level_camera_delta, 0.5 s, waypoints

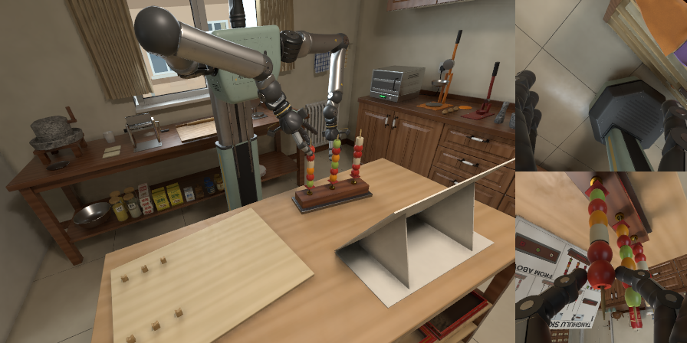R 146 352 738, 53 84 -14, 26 0 97, 27, tips 0 -23 145, 23 100 132, 0 22 146, -23 100 132. L 378 621 1216, 11 99 -13, -45 -7 -89, 126, tips 0 76 145, 23 -74 147, 0 -74 147, -23 -74 147. Base. Camera 1431, -5 50 87, 100 9 0

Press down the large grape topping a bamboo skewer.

R500500500500500500515t500493500i500502498m500508500r500502498 L500500500 B500500500
